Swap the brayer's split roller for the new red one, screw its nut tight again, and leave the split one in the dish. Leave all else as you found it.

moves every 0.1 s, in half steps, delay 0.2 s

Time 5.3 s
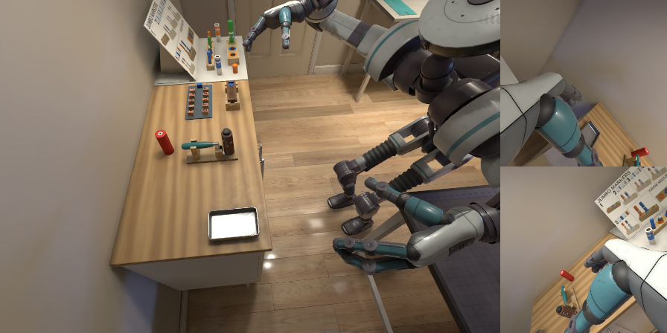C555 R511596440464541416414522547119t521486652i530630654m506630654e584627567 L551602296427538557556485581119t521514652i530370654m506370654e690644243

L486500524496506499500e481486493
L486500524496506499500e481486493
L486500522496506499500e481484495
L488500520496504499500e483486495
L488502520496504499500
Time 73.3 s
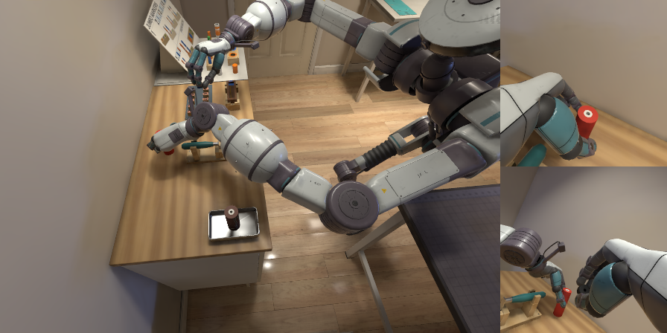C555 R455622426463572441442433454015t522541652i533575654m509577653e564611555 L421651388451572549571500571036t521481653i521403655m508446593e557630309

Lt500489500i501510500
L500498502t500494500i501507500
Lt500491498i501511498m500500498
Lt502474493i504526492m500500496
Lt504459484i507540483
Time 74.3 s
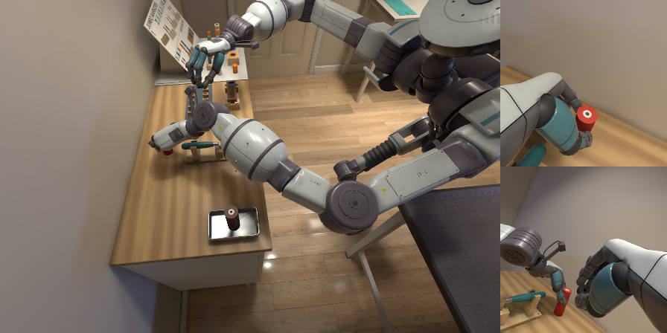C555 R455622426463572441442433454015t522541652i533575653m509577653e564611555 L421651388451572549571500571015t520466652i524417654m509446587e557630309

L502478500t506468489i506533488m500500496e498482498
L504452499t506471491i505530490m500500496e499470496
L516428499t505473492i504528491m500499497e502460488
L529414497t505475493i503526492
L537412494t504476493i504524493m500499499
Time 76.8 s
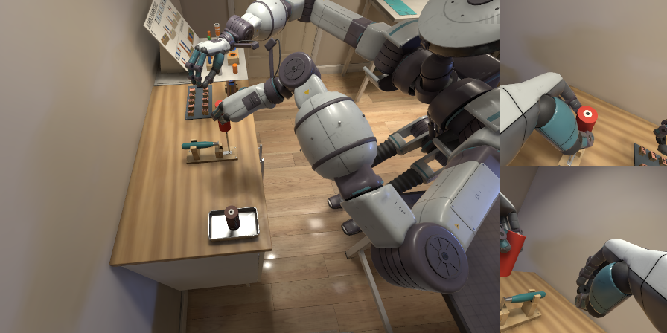C555 R454622426463572441442433454015t522541652i533575653m509577653e564611555 L479615382451572549571500570017t522468653i523417655m509444579e577614277

L502516498t503475493i503525492
L502514498
L502512500
L500512500
hold
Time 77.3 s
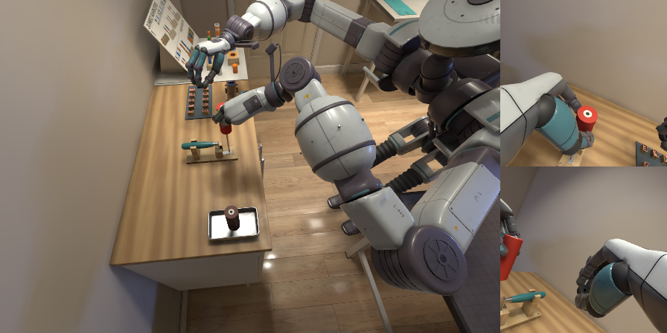C555 R454622426463572441442433454015t522541652i533575653m509577653e564611555 L480618382451572549571500570017t522468653i523417654m509444579e577616277

hold
hold
L500522500e502502498
L500544502
L500558500
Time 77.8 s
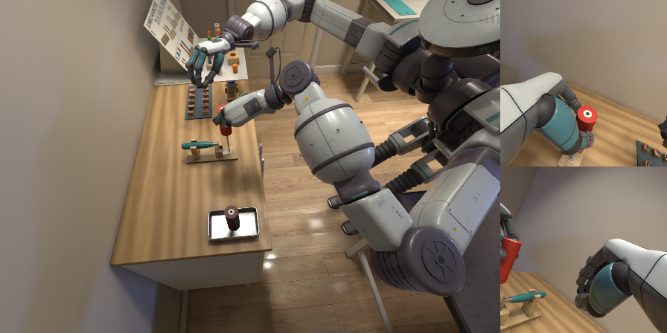C555 R454622426463572441442433454015t522541652i533575653m509577653e564611555 L480620382451572549571500570017t522468653i523417654m509444579e577617277

L500562500
L500566500e507534495
L500564500e507530495
L500558500e507530497
L502552502e504528499
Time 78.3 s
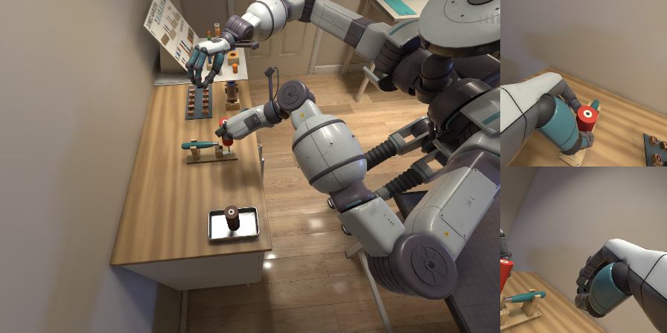C555 R454622426463572441442433454015t522541652i533575653m509577653e564611555 L480635382451572550571500570017t522468653i523417654m509444579e579624276

L502536500
L502524500
L500510500
hold
hold
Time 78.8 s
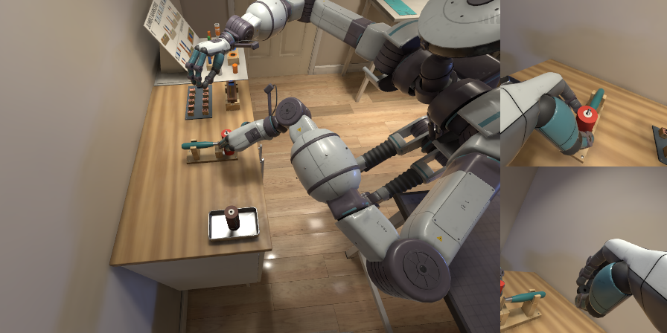C555 R454622426463572441442433454015t522541652i533575653m509577653e564612555 L480647382451572550571500570017t522468653i523417654m509444579e580631275

hold
R504500490504498499500 Lt502481495i503519495
R510500479509496495500 Lt501494499i501506499
R516500468515494492500 Lt500501500i500499500
R519502463520494491500
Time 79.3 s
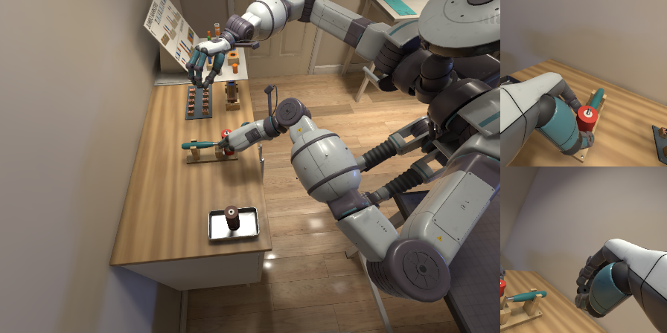C555 R455622424464573443442434452015t522541652i533575653m509577653e563611555 L480647382451572550571500570017t522468653i523417654m509444579e580631275

R520502455522492490500t501523492i499490496m499487494e468472472 Le500498500
R522502453522492490500t501522492 Lt500501500i500499500
R522500451524492490500t501525491i499489496m499486493 Lt499503500i499498500
R524504451524492488500t501524492i498490497 L502498498t499507500i499493500m500501504
R522502451524492488500t502526490i498489496m500485493 L512482488t499510500i498490500m500500507
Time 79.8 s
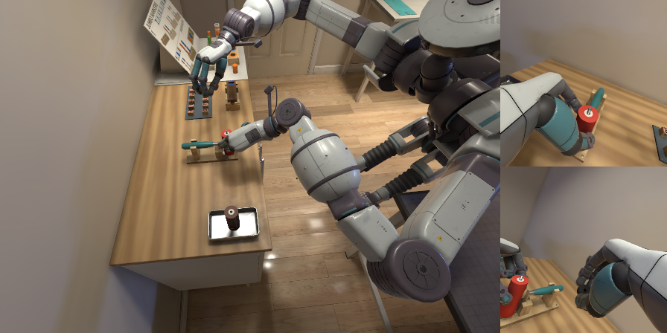C555 R461623414474586455440449438014t521541652i533574653m508577653e556606549 L480647382451572550571500570021t522470653i523414655m509444579e580631275

R522502451524492488500t502530489i498488496m499484493 L522464475i499491500m500500507
R525500449524492490500t503533487i497486495m499482492e462464451 L535446461m500500508
R524502451524492490500t503532487i497487495m499483492e462462447 L545436453m500501506
R524502451524492490500t503529488e463462443 L552432446504500503500m500501505
R524506451524492488500t502528489i498488495m500484492e462462437 L554436442505500505500m500500503
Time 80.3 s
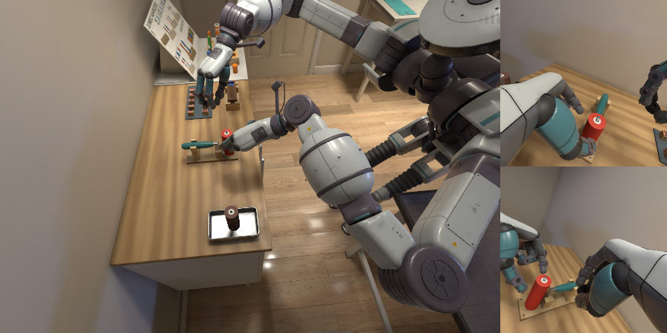C555 R468624401487596474441471424014t521541652i533574653m508577653e545598536 L486639376451572550571500570036t521480653i521404655m509445588e584628271

R522506451524492488500t502523492i498490496m500486494 L553436436507502507500m500500502
R523504449524492490500t502526491i498489496m500485494 L553438438509502508500e578480446
R524510451520494491500t502523492i498490497m500486494 L545454449507500505500e566484456
R521514457513496494500 L532466465505500505500
R516520468507498497500t501521492i498491496m500487494 L513482484
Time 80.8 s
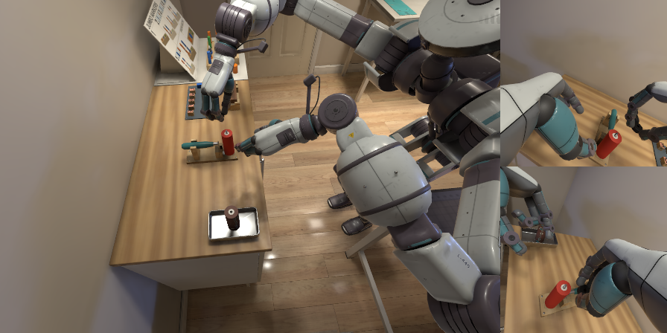C555 R475626389498600495445495416014t521541653i533574653m508577653e535589520 L500622361447566554571500570036t521481653i521403655m509446593e602622256

R510518479t500514496i499494498m500490496 L502496498
R506510491 L498500502
R503502496500500500500t501517495
Rt501518494m500489495
R500500500
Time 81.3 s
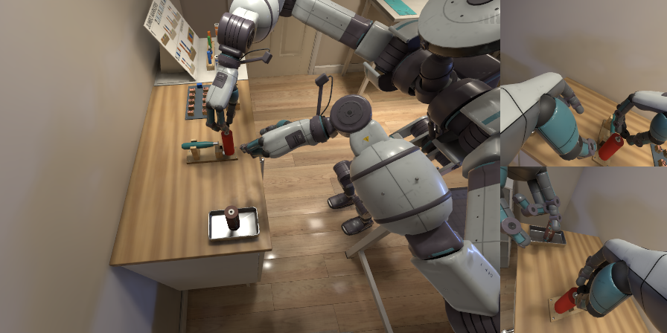C555 R478630383500600500446500416015t521540653i533574653m508577653e532587512 L503619358446564555571500570036t521481653i521403655m509446593e608621253

Rt501517495m500490496
hold
R500506500
R500516498
R500522498
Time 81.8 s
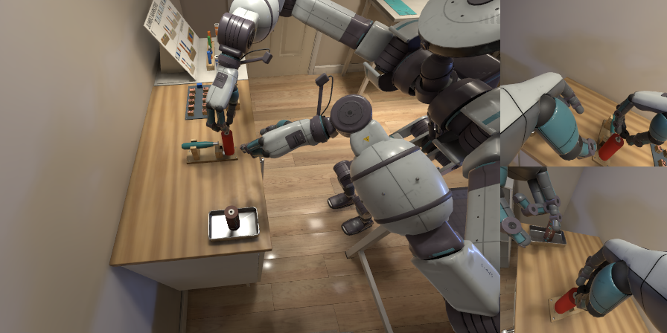C555 R478630383500600500446500416015t521540653i533574653m509577653e531587512 L503619357446564555571500570036t521481653i521403655m509446593e608621253

R500520500
R500518500
R500516500e500500500
R500512500
hold
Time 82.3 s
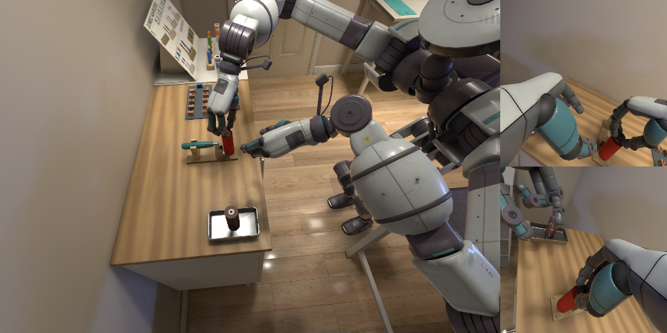C555 R478635383500600500446500416015t521540653i533574653m509577653e531589512 L503619357446564555571500570036t521481653i521403655m509446593e608621253

hold
Rt502520493i498492497m500488495
Rt502523492i498491496m500487494
R500504502500504500500t503526491i498489496m499486494
R500504502500514500500t503527490m499485493
R500504502500530500500t503529489i498488496m499484493
R498504500500550498500t503528489
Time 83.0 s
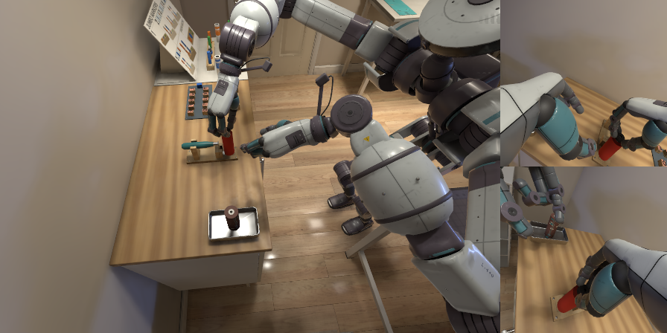C555 R478635383500600500445499416014t521541653i533574653m509577653e531589513 L503619357446564555571500570036t521481653i521403655m509446593e608621253

R500504498502566498500e494480477
R500504498502580500500e478512462
R500504498502588500500t503526490i497489496m500485493e465534443
R498504498502598500500
R499504496502604500500t503525491m500486494
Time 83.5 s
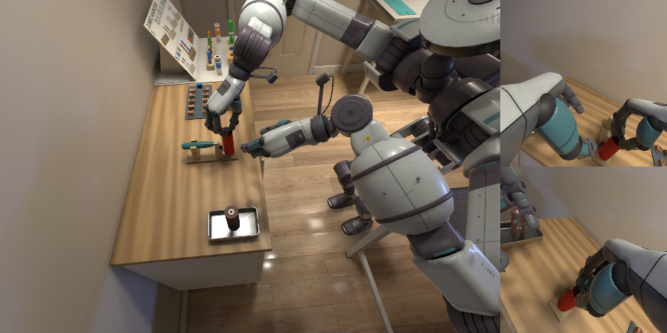C555 R478635383500600499412500452014t521541652i534574653m508577653e530587508 L503618357446564555571500570036t521481653i521403655m509446593e608620253

R501504496504608501500e476460390
R501504496504612499500e484444380
R500504498504612499500e495432375
R498504500506612499500e498448380
R498504500506614499500e501462385
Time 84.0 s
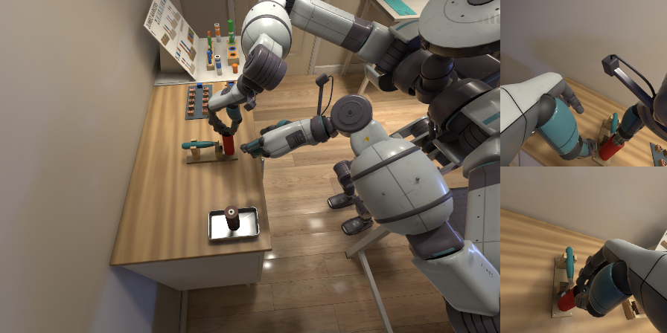C555 R478635382501600498411502545014t522541653i533574653m509577653e523581485 L503619357446564555571500570036t521481653i521403655m509446593e608621253

R498504498504614499500e515446389
R498504500504612499500e526436395
R500502500502612498500e526448405
R500502500502612498500e519470422
R498504502502612498500e509492445
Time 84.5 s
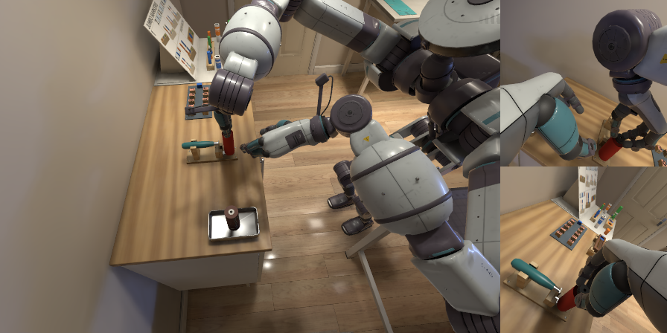C555 R478635382499600499494501600014t522541653i533574653m509577653e526566456 L503619357446564555571500570036t521481653i521403655m509446593e608621253

R496502501500612498500
R498502502498612498500e488522508
R499504504498612498500
R500502502498612498500i498490496e492506549
R500502502498610498500
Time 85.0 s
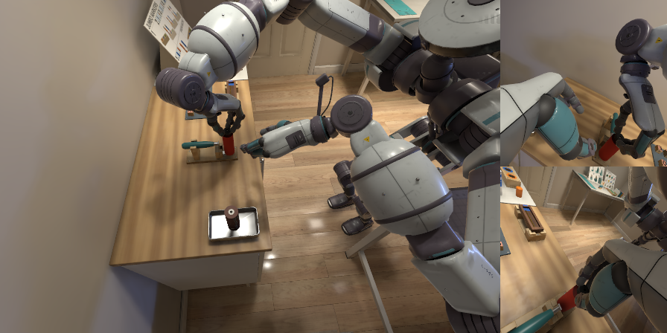C555 R478635382499600500583501556014t522541653i533574653m509577653e527565446 L503619357446564555571500570036t521481653i521403655m509446593e608621253

R502504502496608497500e492514608
R501504504496608497500e489536638
R499502504496608497500t503527490i498489496e503526638
R502502502496610499500
R504502501496610499500
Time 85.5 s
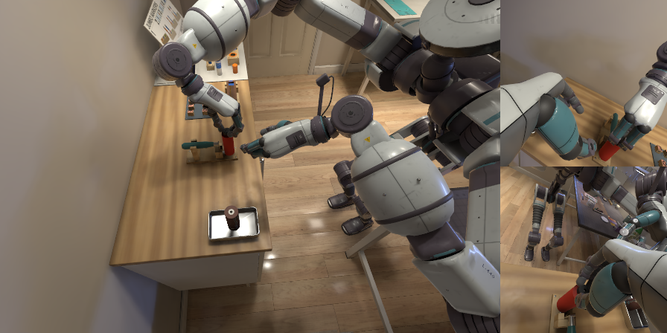C555 R478636382499600502591502459014t522541653i533574653m509577653e526568468 L503618357446564555571500570036t521481653i521403655m509446593e608620253

R502502500494604499500e545466603
R502502502494594501500e537486593
R502502502496574501500e528498574
R502502500496552501500e521498546
R500500498496532501500
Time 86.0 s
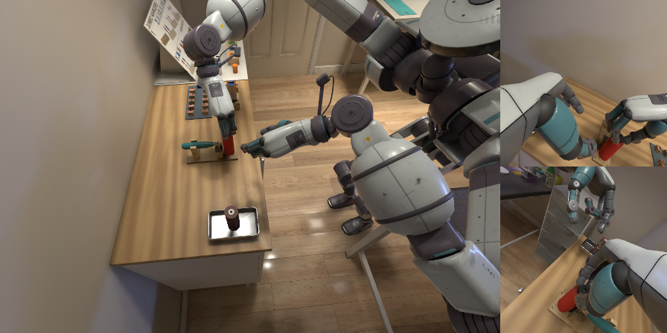C555 R478636383500600502518502402014t522541653i533574653m509577653e535562496 L503618357446564555571500570036t521481653i521403655m509446593e608620253

Re506500513
hold
Rt502521493i498492497m499488495
Rt502517495i499494498m499490496
R500500500500500500500t501508498i499497499m500495498
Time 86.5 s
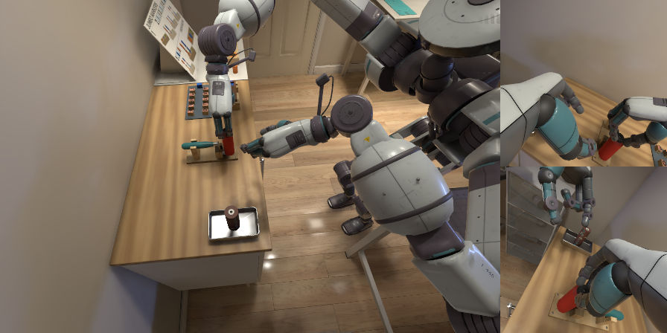C555 R478636383500600500492500400014t522541653i533574653m509577653e538561502 L503619357446564555571500570036t521481653i521403655m509446593e608621253

Rt500501500i500499500m501500500e495510503
R500500500500496500500t500500499i500501500
R500500500500492500500t500500499m500501500e487526504
R500500500500486500500t500500499i500501500e481540505
R500500500500476500500t500499500i500501500m500502500e475552502
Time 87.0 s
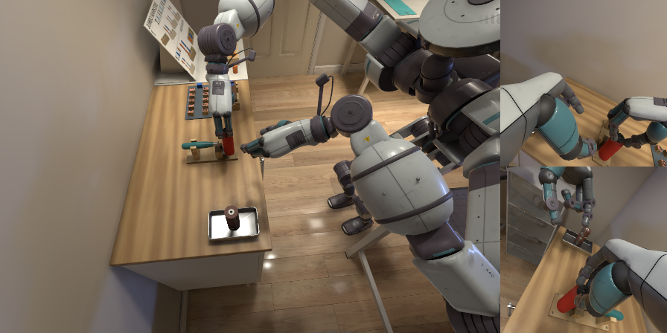C555 R478635383500600499493499400018t522539653i534575653m509578654e537563503 L503619357446564555571500570036t521481653i521403655m509446593e608621253

R498500500500456500500t500495500i500506500m500505500
R498502500500432500500t499493500i500507500m500507500
R498502498502412498500t499494501i500506501
R496502497502398498500t500497501m500501501
R499502496502392498500
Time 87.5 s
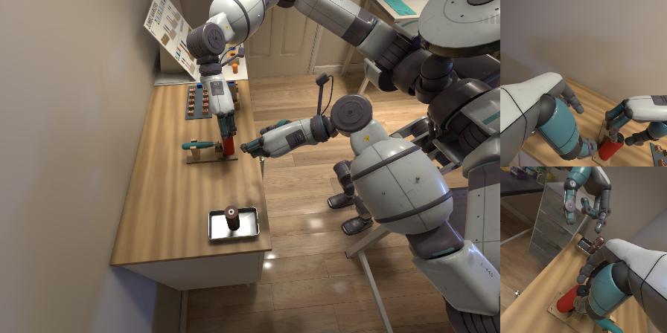C555 R478635383499600499527500404028t522534652i534581653m509584654e530576500 L503618358446564554571500570036t521481653i521403655m509446593e608621253

R499502496502392498500t500501500e468514375
R499500496504392501500m500499500
R501498496504392501500e488498380
R501500496504402501500
R501500494504418501500e510460415
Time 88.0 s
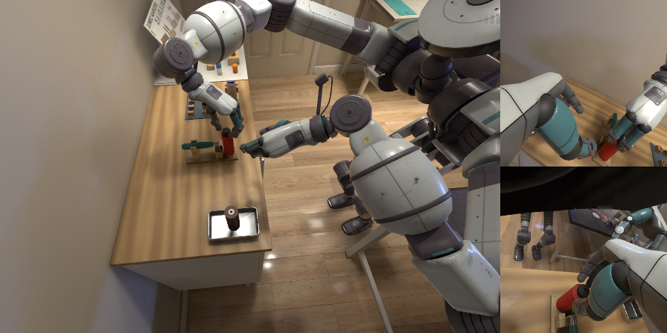C555 R478636383500600498595500469032t521532653i534584654m509585655e520584473 L503619357446564554571500570036t521481653i521403655m509446593e608621253

R501502496506428503500e530416420
R502496498506426503500e542400420
R502496498504418503500e542414430
R500496500502408502500e534436455
R500498502502400502500
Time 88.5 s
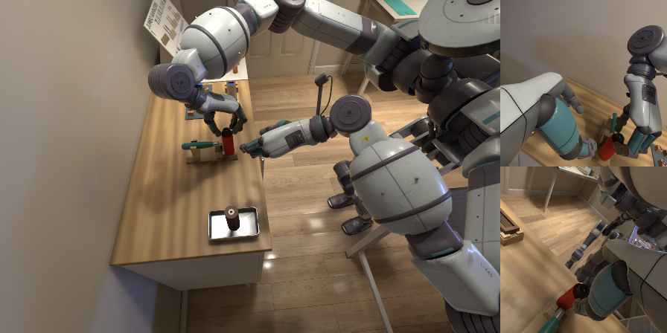C555 R478636382501600499589500545032t521532653i534584654m509584654e524571450 L503619358446564555571500570036t521481653i521403655m509446593e608621253

R500500502504394503500
R502500500501392504500
R502498498501392504500e519460546
R502496500499392504500
R502498500500392502500
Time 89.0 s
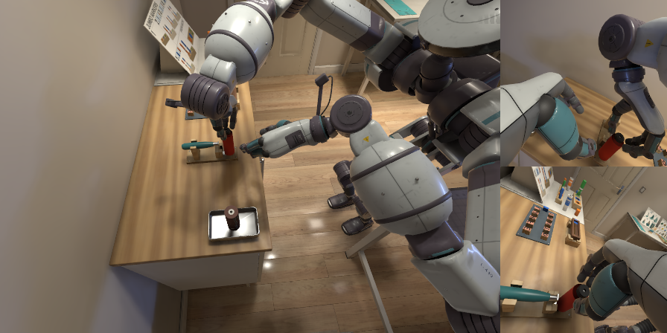C555 R478636382501600500517500599032t521532653i534584654m509584654e530560449 L503619357446564555571500570036t521481653i521403655m509446593e608621253

R502500502500392502500e501502600
R502500500500390502500e490534620
R502500502498390502500e481568635
R502502502496392501500e479598638
R501500504496392501500e492594632
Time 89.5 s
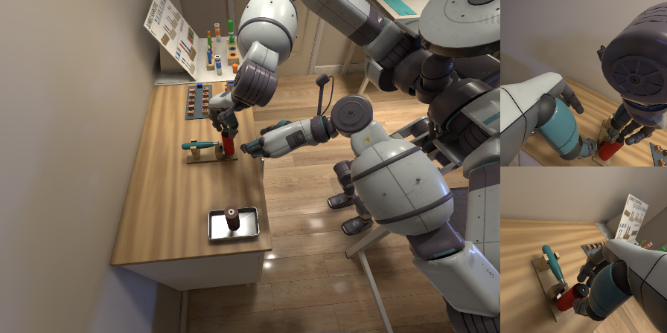C555 R478636382501600501426500567032t521532653i534584654m509584654e531558471 L503619357446564555571500570036t521481653i521403655m509446593e608621253

R501500504496394501500
R502498502496400501500
R502498502496406499500
R500500502496412499500e514544563
R498500502496418499500
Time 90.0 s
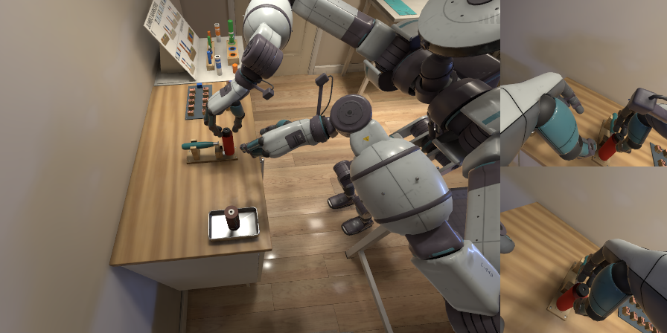C555 R478636383500600502403500476032t521532653i534584654m509584654e529578502 L503619358446564555571500570036t521481653i521403655m509446593e608621253

R498500502496430499500
R498498500496446499500
R498500500496464499500e499520508
hold
hold
